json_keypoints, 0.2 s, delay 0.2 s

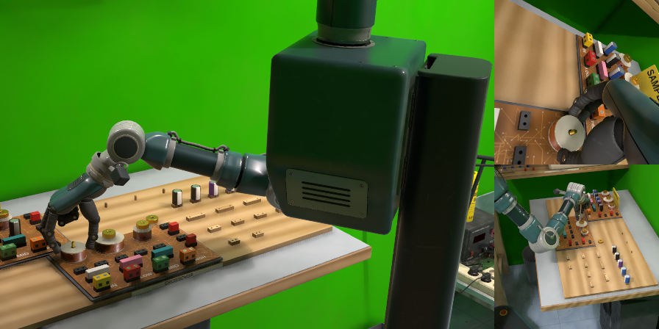R 564 -134 50, 1 0 -100, 84 55 0, 44, tips 16 15 124, 24 75 125, 6 74 125, -10 42 56, -22 42 51. Base. Camera -150 931 705, 31 -88 -36, -94 -35 4
{"arm": {"points": [562.9, -133.9, 170.1, 536.8, -151.8, 50.0, 590.5, -116.5, 50.3], "thumb": [15.7, 15.4, 124.5], "index": [24.3, 74.7, 125.3], "middle": [6.3, 74.4, 125.5], "ring": [-10.3, 41.9, 56.0], "little": [-22.2, 42.2, 50.8]}, "base": [0.0, 0.0, 0.000]}

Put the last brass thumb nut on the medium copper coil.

{"arm": {"points": [553.2, -177.5, 204.5, 524.4, -201.7, 84.3, 583.5, -153.3, 84.7], "thumb": [15.7, 10.4, 124.5], "index": [24.3, 81.2, 125.3], "middle": [6.3, 81.9, 125.5], "ring": [-10.3, 40.4, 60.6], "little": [-21.2, 39.1, 54.3]}, "base": [-0.1, 0.0, 0.000]}
